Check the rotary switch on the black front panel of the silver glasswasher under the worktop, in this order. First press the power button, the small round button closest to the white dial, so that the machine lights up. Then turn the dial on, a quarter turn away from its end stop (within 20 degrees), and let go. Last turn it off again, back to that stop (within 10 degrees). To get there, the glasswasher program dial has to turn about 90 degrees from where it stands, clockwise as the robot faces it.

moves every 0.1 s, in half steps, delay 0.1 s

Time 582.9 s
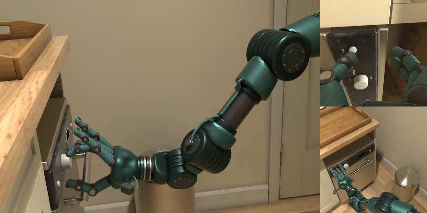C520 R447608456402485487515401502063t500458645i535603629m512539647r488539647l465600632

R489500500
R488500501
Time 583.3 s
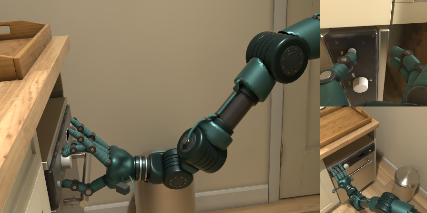C520 R445608456402485487515401502063t500458645i535603629m512539647r488539647l465600632

R495500498
R494502499
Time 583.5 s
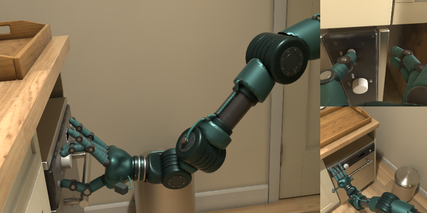C520 R444608456402485487515401502063t500458645i535603629m512539647r488539647l465600632

R494500499
R494500499
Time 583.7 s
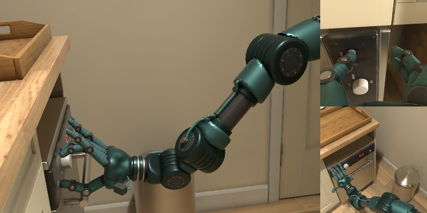C520 R443608456402486487514401502062t500459644i535603629m512539647r488539647l465600632

hold
R500500500500500500500
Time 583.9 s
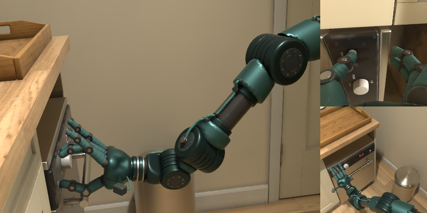C520 R443608456402486487514401502062t500459644i535603629m512539647r488539647l465600632

Rt500498500
Rt500497500
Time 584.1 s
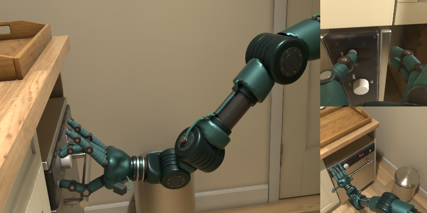C520 R443608456402486487513401501061t500460644i535603629m512539647r488539647l465600632

hold
hold
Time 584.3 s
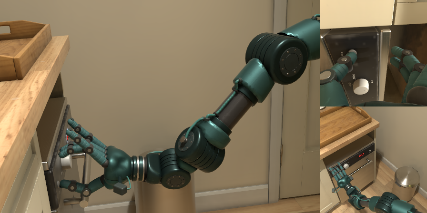C520 R443608456402486487514401501062t500459644i535603629m512539647r488539647l465600632

hold
R500498500
R504498500499500502500
R511498500t500498500
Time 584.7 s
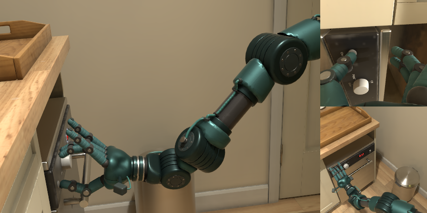C520 R444608456402486487514401501063t500458644i535603629m512539647r488539647l465600632

R517500501
R519500502t500500501
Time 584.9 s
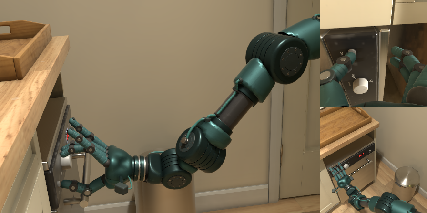C520 R445608456402485487514401502064t500457644i535603629m512539647r488539647l465600632

R513500501t500501500
hold
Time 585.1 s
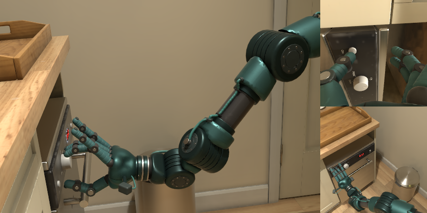C520 R446608456402485487514401502064t500457644i535603629m512539647r488539647l465600632

hold
hold
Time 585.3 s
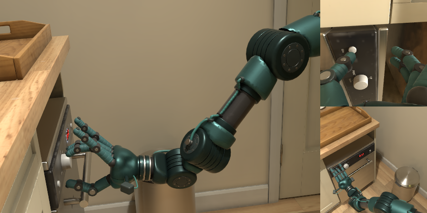C520 R447608456402485487514401502064t500457644i535603629m512539647r488539647l465600632

R500500504
R503502508
R502504514501500498500
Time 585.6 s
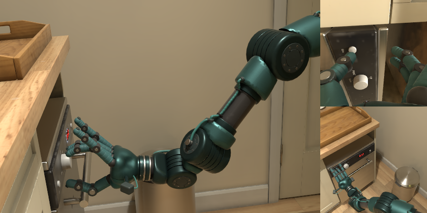C520 R447608456402485487515401502063t500458644i535603629m512539647r488539647l465600632

R502508521502500496500
R502510529500500496500
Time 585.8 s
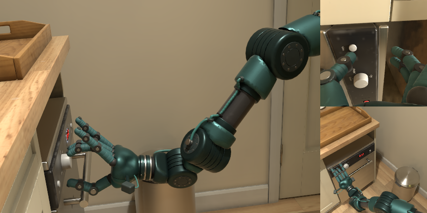C520 R447609457402485487514401502063t500458644i535603629m512539647r488539647l465600632

R502512534501500494500
R502512538501500494500
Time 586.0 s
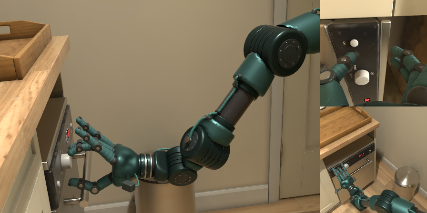C520 R448609460402487487513401501063t500458644i535603629m512539647r488539647l465600632

R501514542501500494500
R501516542501500494500
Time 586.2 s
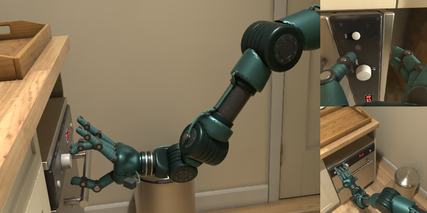C520 R448611465401489487510401501063t500458644i535603629m512539647r488539647l465600632

R499514541501500492500
R496510542501500492500
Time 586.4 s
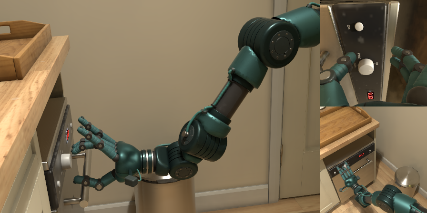C520 R448612468401491487509400501063t500458644i535603629m512539647r488539647l465600632

R493510541501500494500
R492512538501500494500
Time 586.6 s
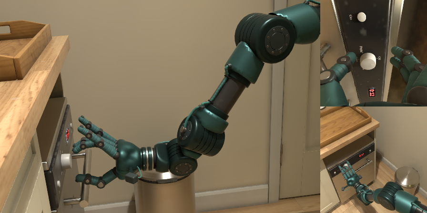C520 R448614473401495487505400500063t500458644i535603629m512539647r488539647l465600632

R494510532501498494500
R494506528
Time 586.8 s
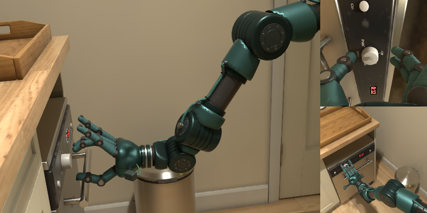C520 R447615477401497487503400500063t500458644i535603629m512539647r488539647l465600632

R495506522502500496500
R496506514502500496500
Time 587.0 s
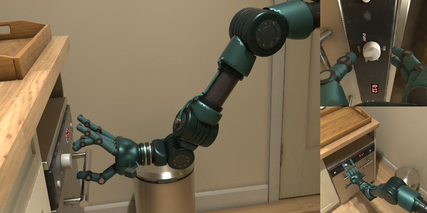C520 R446616480401498487502400500063t500458644i535603629m512539647r488539647l465600632

R499502506
R499502502
